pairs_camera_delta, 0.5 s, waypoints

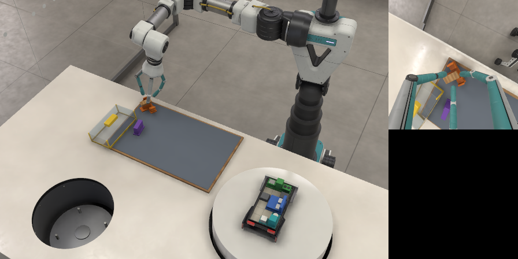R -191 -139 1874, -19 61 77, 84 51 -20, 38, tips 0 -26 199, 22 13 200, -22 13 200. Base. Camera 1374, -3 -67 -75

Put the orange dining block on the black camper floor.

position x=-1 y=+16 z=+18 grip=-7 thumb thumb_x=+0 thumb_y=+3 thumb_z=+0 index index_x=-3 index_y=-2 index_z=-1 middle middle_x=+4 middle_y=-2 middle_z=+0
